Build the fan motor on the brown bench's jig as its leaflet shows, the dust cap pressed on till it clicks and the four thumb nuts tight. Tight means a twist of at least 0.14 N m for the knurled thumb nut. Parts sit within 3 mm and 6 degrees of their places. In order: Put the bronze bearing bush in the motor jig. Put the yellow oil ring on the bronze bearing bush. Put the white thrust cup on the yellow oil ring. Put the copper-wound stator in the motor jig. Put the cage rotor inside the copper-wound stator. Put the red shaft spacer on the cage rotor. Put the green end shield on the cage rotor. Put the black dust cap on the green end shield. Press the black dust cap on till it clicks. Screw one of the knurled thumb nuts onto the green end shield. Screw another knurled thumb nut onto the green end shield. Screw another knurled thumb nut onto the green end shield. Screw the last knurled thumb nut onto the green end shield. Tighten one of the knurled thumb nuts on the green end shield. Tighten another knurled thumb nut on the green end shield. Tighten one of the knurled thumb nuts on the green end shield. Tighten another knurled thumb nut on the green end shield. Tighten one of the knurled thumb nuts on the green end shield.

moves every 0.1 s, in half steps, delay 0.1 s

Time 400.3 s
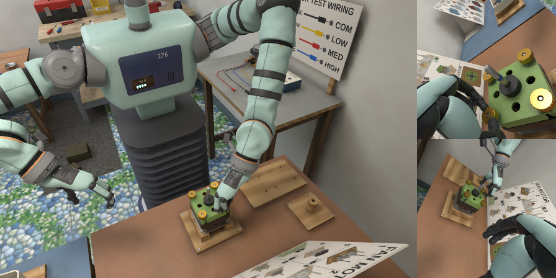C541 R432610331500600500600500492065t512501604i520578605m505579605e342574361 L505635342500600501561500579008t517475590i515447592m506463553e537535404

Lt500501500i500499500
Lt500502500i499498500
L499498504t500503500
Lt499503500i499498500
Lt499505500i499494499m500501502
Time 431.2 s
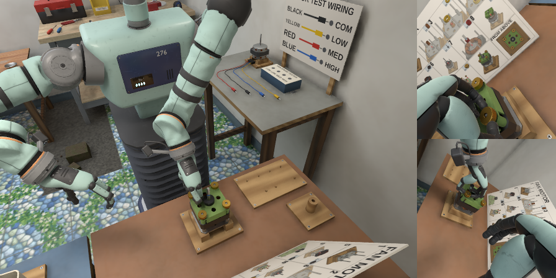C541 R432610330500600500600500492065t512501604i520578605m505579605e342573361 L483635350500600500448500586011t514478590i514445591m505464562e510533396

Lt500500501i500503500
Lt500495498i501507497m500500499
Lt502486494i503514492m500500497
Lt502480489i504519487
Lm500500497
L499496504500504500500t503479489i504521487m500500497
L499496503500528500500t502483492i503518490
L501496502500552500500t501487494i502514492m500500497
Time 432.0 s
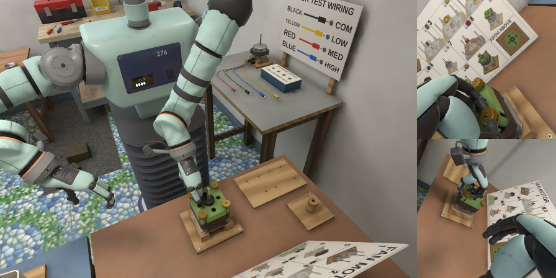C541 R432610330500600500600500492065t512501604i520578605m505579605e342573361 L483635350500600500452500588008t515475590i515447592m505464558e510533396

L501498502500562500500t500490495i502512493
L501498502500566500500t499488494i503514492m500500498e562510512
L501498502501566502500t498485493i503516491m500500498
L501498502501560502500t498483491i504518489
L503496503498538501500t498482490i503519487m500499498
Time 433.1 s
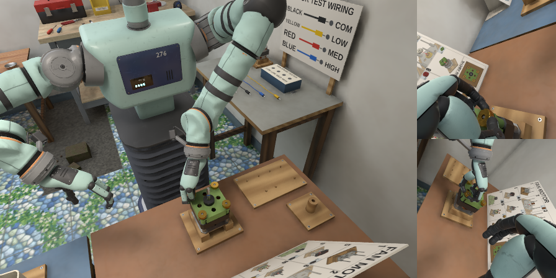C541 R432610331500600500600500492065t512501604i520578605m505579605e343574361 L482636350500600500521500598006t517474590i515448592m505463553e529536400

Lt500502500i500499500
Lt499502500i500499500
Lt499503500i500498499
Lt498506501i499494499m500500502
Lt497507500i499493499m500501505
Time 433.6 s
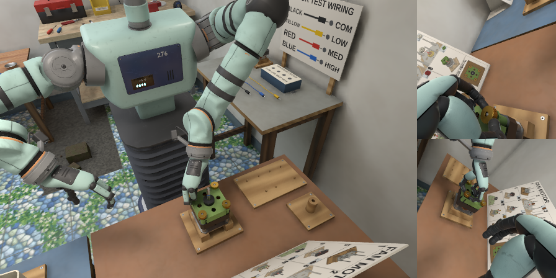C541 R432610330500600500600500492065t512501604i520578605m505579605e343574361 L483635350499600500521500598011t517477590i515445592m505463553e530536400

L499496503t497503500i499495499m500500505
Li499499499m500500505
L501496502500494500500i500501500m500500505
L501498502500458500500e464494489
L499498504500420500500m500500503
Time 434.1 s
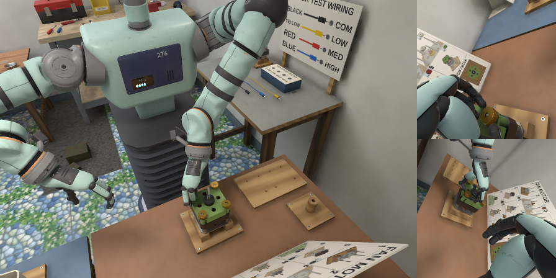C541 R432610330500600500600500492065t512501604i520578605m505579605e342573361 L483635350499600500514500599017t514481591i514440591m505463560e529536400

L498498505500406500500e410488479
L499496504499410498500
L499496504499444498500
L499498504500480500500
L503498503500496500500
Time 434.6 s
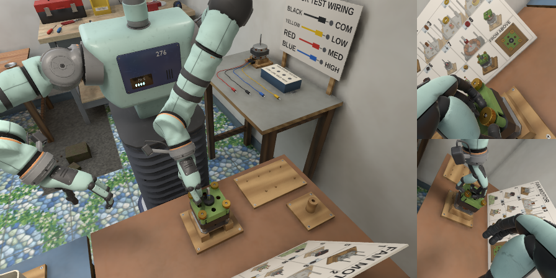C541 R432610331500600500600500492065t512501604i520578605m505579605e342573361 L483635350499600500449500586017t514481591i514440592m505463562e511533396

hold
Lt500497500i500503500
Lt500495500i500505500
Li501505500
Li501505500
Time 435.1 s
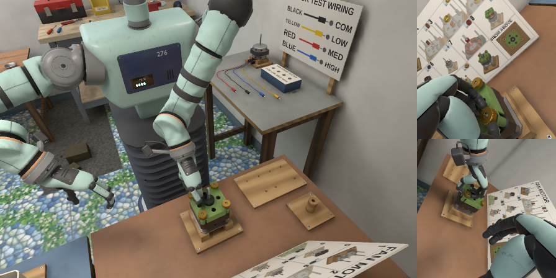C541 R432610330500600500600500492065t512501604i520578605m505579605e342573361 L483635350499600500448500586012t514478591i514444592m505463562e510533396

Li501505500
Li500500499
Lt501495497i501507496m500500499
Lt502486493i503514491m500500497
L501496504t502481490i504519488
L502496506m500500497
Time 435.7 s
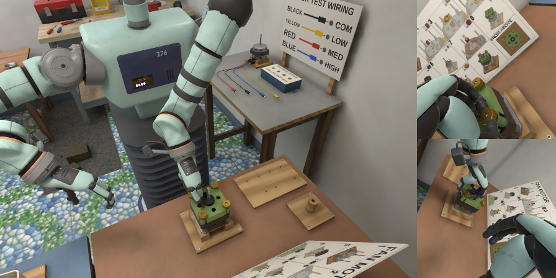C541 R432610330500600500600500492065t512501604i520578605m505579605e342573361 L483635350499600500448500586008t515476590i516447591m505463561e510533396

L504496505500504500500t502480489i500520487m500500497
L506496506499528498500
L508496505500552500500m500500497
L508496504500562500500i504521486
L508496504500560500500e557508511
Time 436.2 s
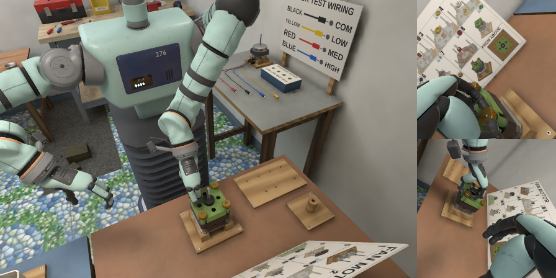C541 R432610330500600500600500492065t512501604i520578605m505579605e343573361 L483635350500600500467500594008t516475590i516447592m505463557e516534397

L505496502500538500500m500500498
hold
hold
L505498502500520500500t496481489m500499498
L505498502500540500500
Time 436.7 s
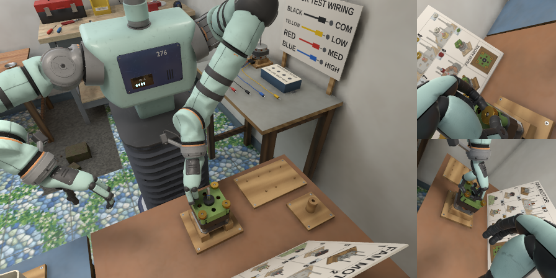C541 R432610330500600500600500492065t512501604i520578605m505579605e342573361 L483635350500600500495500600007t520475590i515447592m505463554e524534399

L507498502498546501500
L507498502498544501500
L507498502500528500500t493481488i505521485
hold
hold
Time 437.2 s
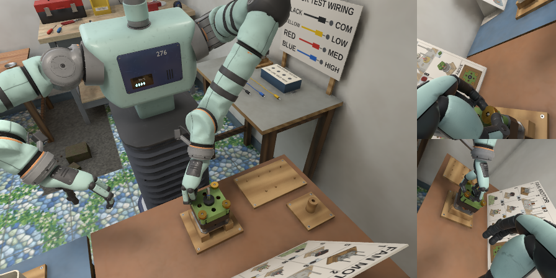C541 R432610330500600500600500492065t512501604i520578605m505579605e342573361 L483635350500600500529500596006t524473590i515447592m505462553e531536401

hold
Lt493486493i503517490
Lt497495498i501507497
Lt500501500i500499500
Lt500502500
Lt499503500i499498500
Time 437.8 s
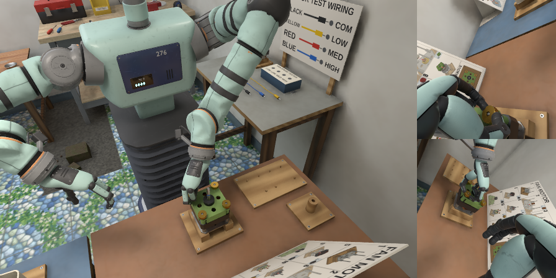C541 R432610330500600500600500492065t512501604i520578605m505579605e343573361 L484635350500600500530500595007t525474591i515447592m505462553e531536401

Lt499503500i500498500
Lt498506500i499494499m500500501
Lt494506500i499493499m500501505
Lt492504500i499495499
Lt493502500i500499500m500500505
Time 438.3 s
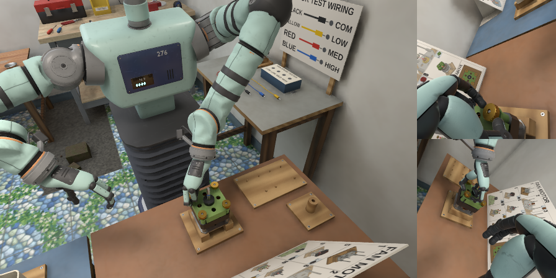C541 R432610330500600500600500492065t512501604i520578605m505579605e342573361 L484635350500600500530500595017t521481591i514440591m505463555e532536401

L501492502t495500500m500500505
L501476502
L503454503500498500500m500501503e483458517
L513434500500488500500
L524428496500476500500m500500501e467430533
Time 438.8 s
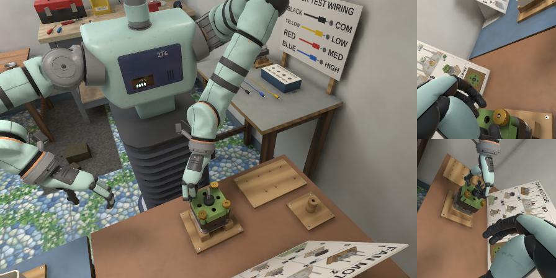C541 R432610330500600500600500492065t512501604i520578605m505579605e342573361 L485629350500600500528500596017t514481591i514440592m505463561e530531403

L541450490500458500500
L555480482500442500500
L562496478500434500500e504510494
L562502478499434498500e526530489
L552520485499446498500e523540481
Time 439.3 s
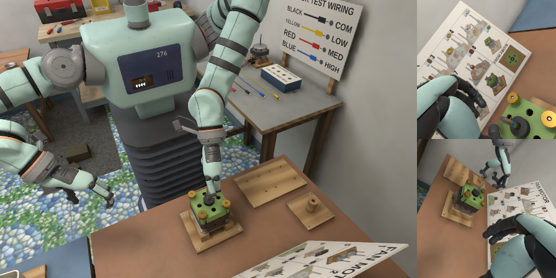C541 R432610331500600500600500492065t512501604i520578605m505579605e342574361 L498620344499600500480500598017t514481591i514440592m505463562e526522408

L540536492499462498500
L521548499499480498500
L507550502e510548475
L501542502e521550482
L501530504
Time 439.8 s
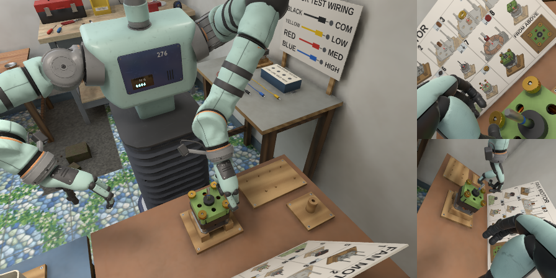C541 R432610330500600500600500492065t512501604i520578605m505579605e342573361 L505632342500600500457500590017t514481591i514440592m505463562e530533402

L503516503
hold
hold
hold
hold
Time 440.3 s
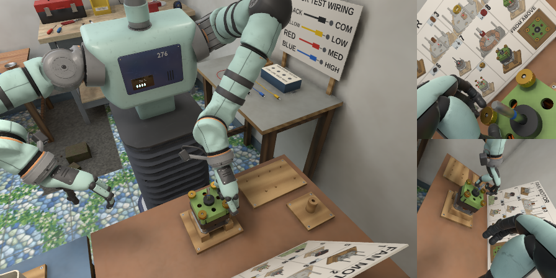C541 R432610330500600500600500492065t512501604i520578605m505579605e342573361 L505635342500600500458500591017t514481591i514440592m505463562e532537400

Lt500497500i500503500
Lt500495500i500505500
hold
Li500505500
Lt500498500i500505500
Lt500501500i501505500
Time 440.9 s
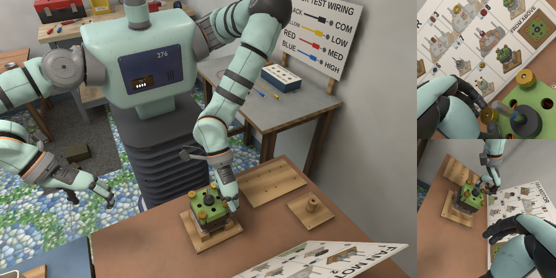C541 R432610330500600500600500492065t512501604i520578605m505579605e342574361 L505635342500600500458500591011t514477591i514445592m505463562e532537400

Lt500499499i501504498
Lt501490495i502511493m500500498
Lt502481490i503517488m500500497
Lt502481490i504518488
Lt503481491i504519489m500500497
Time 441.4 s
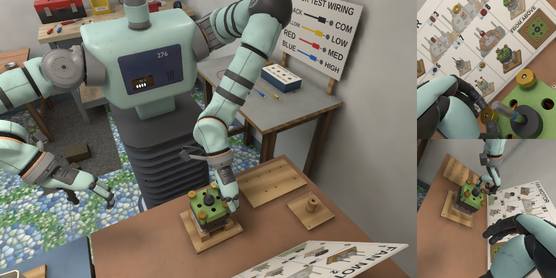C541 R432610330500600500600500492065t512501604i520578605m505579605e342574361 L505635342500600500458500591008t515476590i516447591m505463560e532537400

L501496504t502480490i503520488
L504496505501504502500t502479489i504521487m500500497
L504498505501526502500
L504498505500552500500m500500497
L503498503500564500500
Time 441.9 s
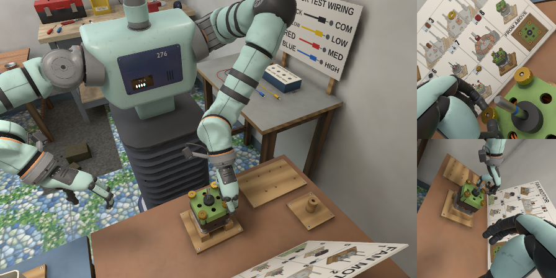C541 R432610330500600500600500492065t512501604i520578605m505579605e342573361 L505635342500600500466500594008t515475591i515447592m505463557e535538402

L503498503500564500500
L503498501498556501500t498480488i505521485m500500498e522502513
L503500501498550501500
L503500501500548500500
L504498501500544500500
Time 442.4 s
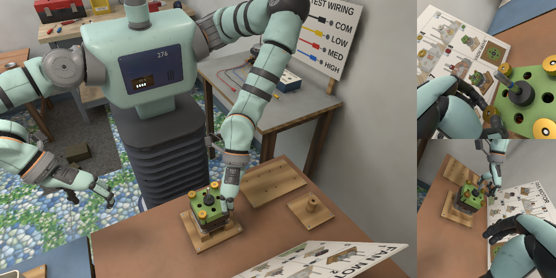C541 R432610331500600500600500492065t512501604i520578605m505579605e342574361 L506635342500600500523500597007t522474591i515447592m505463553e543539406

L503498501500528500500
hold
Lt492481488m500499499
L505498502
Lt497485492i504517489
Lt497495498i501507497m500500501
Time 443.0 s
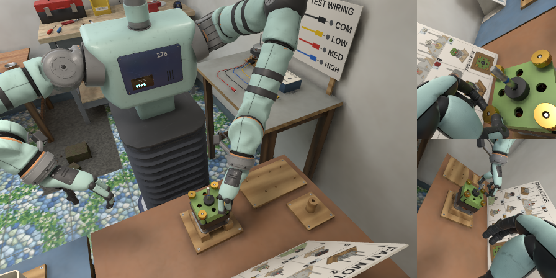C541 R432610330500600500600500492065t512501604i520578605m505579605e342574361 L505635342499600500539500592007t523474591i515447592m505462552e541537406

Lt500501500i500499500m500501501
Lt500502500
Lt500503500i500498500
Lt499503500i500498499
L501498502500502500500t497506500i499494499m500500501
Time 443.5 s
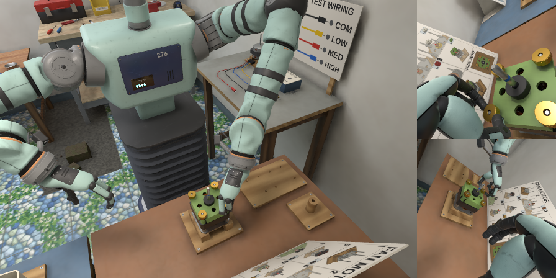C541 R432610330500600500600500492065t512501604i520578605m505579605e342574361 L506635342500600500539500592009t524476591i514445593m505463553e542537406

Lt494505501i499493499m500501505
Lt493504500i499495500m500500505
Lt494501500i500499500m500500505
L501494504m500500505
L501474504
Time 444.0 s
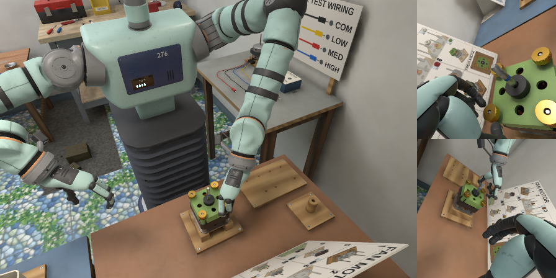C541 R432610330500600500600500492065t512501604i520578605m505579605e342573361 L506635342500600500540500592018t517481591i514439592m505464558e541537406

L499450503500502500500t498500500
L485434499500514500500
L469430492500532500500
L452454483500550500500
L439486479500562500500e454518468
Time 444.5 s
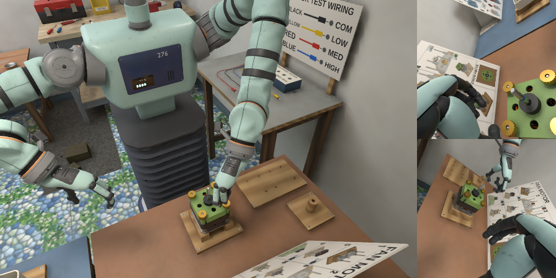C541 R432610331500600500600500492065t512501604i520578605m505579605e342573361 L503622341500600500551500586017t514481591i514440592m505464562e530524407

L446512479500560500500e486548462
L458530483500550500500e502562463
L478546491501528502500
L493552498
L499544503498500501500
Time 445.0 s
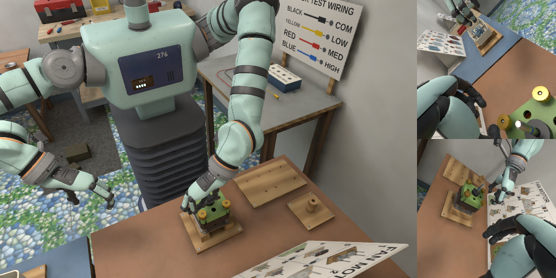C541 R432610330500600500600500492065t512501604i520578605m505579605e342574361 L490627335500600501585499553017t514481591i514440592m505464562e524535399

L499532504
L499516504
hold
hold
L503496501
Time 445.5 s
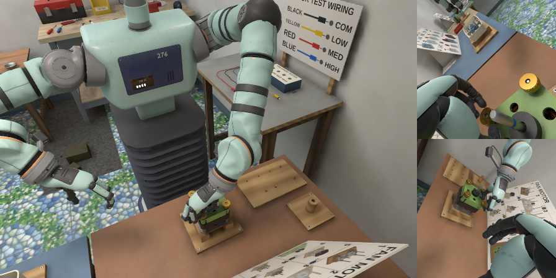C541 R432610330500600500600500492065t512501604i520578605m505579605e342574361 L489635335500600500585500553017t514481591i514440592m505464562e526541396

hold
Lt500497500i500503500
Lt501495500i501505500
Li501505500
Li501505500
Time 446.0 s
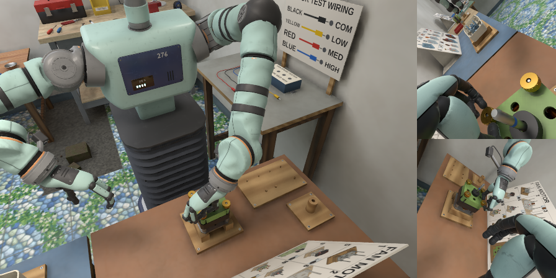C541 R432610330500600500600500492065t512501604i520578605m505579605e342574361 L490635335500600500585500553013t514478591i514443592m505464562e526541397

Li500505500
Lt500498500i500505500
Lt500499498i501504498
Lt500490495i502511494m500500498
Lt502483490i504517488m500500497
Lt502481490i504518487
Lt503479489i505521487m500500497
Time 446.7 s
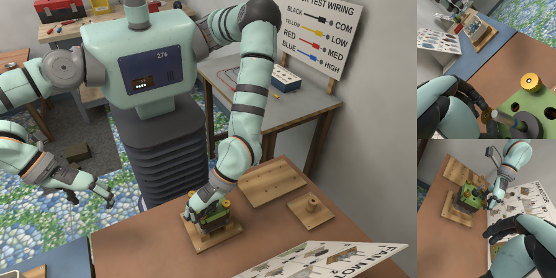C541 R432610330500600500600500492065t512501604i520578605m505579605e342574361 L490635335500600500585500553008t514476590i515447592m506464559e526541396

L503496501m500500497
L504496499500504500500i505521486
L504498499498528501500m500500497e508524493
L502498499498552501500e516546490
L502498499500562500500e510556486
L501498502500564500500m500499498e500562483
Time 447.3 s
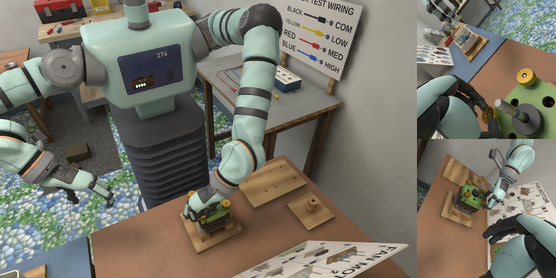C541 R432610331500600500600500492065t512501604i520578605m505579605e342574361 L490635335500600500594500535008t517476591i515448592m506464555e527545395

L501498502500558500500
L501498502500550500500
L501498502500546500500
L499498503500542500500
L499498504498526501500t496480488i505521484m500499499
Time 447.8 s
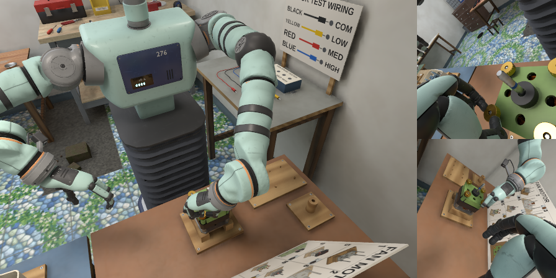C541 R432610330500600500600500492065t512501604i520578605m505579605e342573361 L489635334500600501599500483007t520475591i515447592m506463553e523558391

hold
hold
hold
L499498504499530498500e478544491
L500500506499554498500
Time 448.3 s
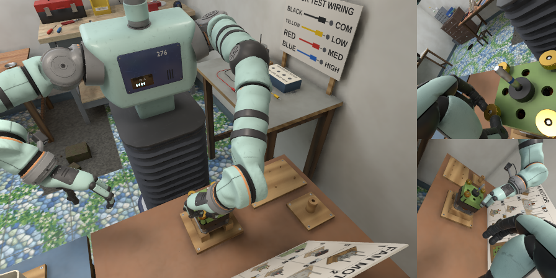C541 R432610330500600500600500492065t512501604i520578605m505579605e342573361 L489635334500600500596500473008t521475591i515447592m506462553e521561390

L500500506500538500500
hold
Lt498482488i505521484
hold
Lt499486492i504517489
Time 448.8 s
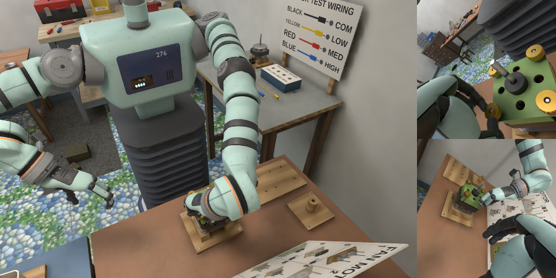C541 R432610330500600500600500492065t512501604i520578605m505579605e342573361 L489635334500600500586500449007t516474591i515448592m506462552e514570389

Lt500495498i501506497
Lt501501500i500499500
Lt501502500i500498500
Lt501503500i500498500
Lt501503501i500498500
Lt500506501i499495500m500501501
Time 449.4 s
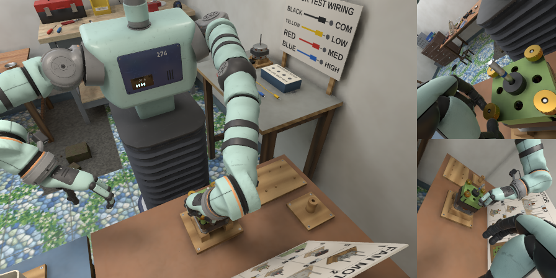C541 R432610331500600500600500492065t512501604i520578605m505579605e342573361 L489635334500600500586500449010t516476590i514445592m506462552e514570389

Lt499505500i499493499m500501505
Li499495499m500502506
Li500498499m500501507
L502492506t499501500m500500505
L502472506t499500500i500501500m500500504
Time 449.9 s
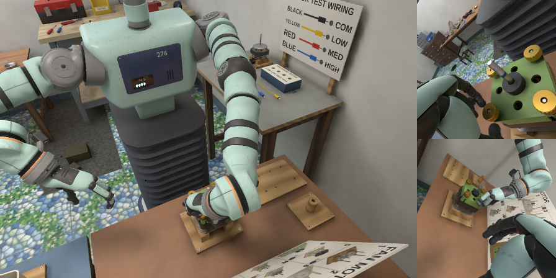C541 R432610330500600500600500492065t512501604i520578605m505579605e342573361 L489635334500600500586500449018t515481591i514439591m506464558e514570389

L501452508500498500500
L504436518500486500500e545436512
L510428528500470500500
L515452541500452500500
L519480553501438502500
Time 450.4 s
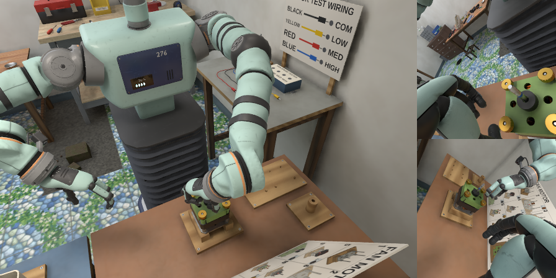C541 R432610330500600500600500492065t512501604i520578605m505579605e342573361 L490623337501600500591499459017t514481591i514440591m506464562e524555392

L520492555501432504500
L519496553501430502500
L519496553501430502500e544442556
L517498553501432502500
L514514546500442500500
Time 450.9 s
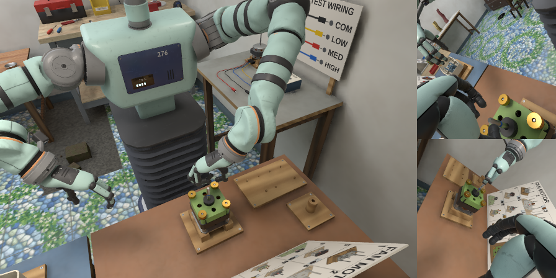C541 R432610330500600500600500492065t512501604i520578605m505579605e342573361 L495620350500600500598500522017t514481591i514440591m506464562e544536408

L513532536500456500500
L509548518500476500500
L504554505500492500500
L503544501
L501530502
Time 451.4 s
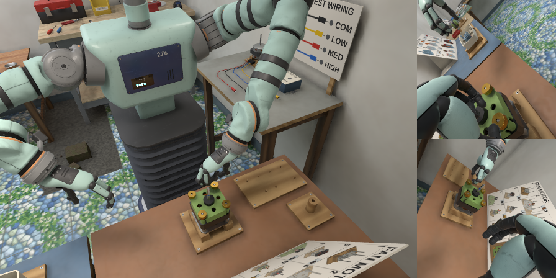C541 R432610331500600500600500492065t512501604i520578605m505579605e342574361 L497631357500600500584500554017t514481591i514440591m506464562e547535411

L499516504
hold
hold
hold
Lt500497500i500503500
